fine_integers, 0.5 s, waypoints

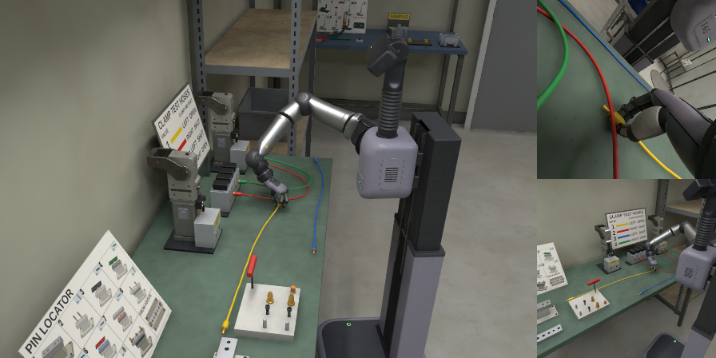R 380 -155 863, -1 1 -100, -88 47 1, 9, tips 11 26 105, 20 49 106, 5 47 105, -8 34 49. Base. Camera 522 1526 1893, -5 -88 -48, -100 5 1
38036,-15475,86275,16109,-26950,-224,901,1148,2631,10497,1982,4857,10564,512,4726,10523,-841,3386,4931,0,0,0

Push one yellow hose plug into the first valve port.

40020,-11835,87644,17262,-26193,-251,0,1479,5044,9540,1782,3657,10064,448,3727,10029,-841,3485,4731,0,-4,-2
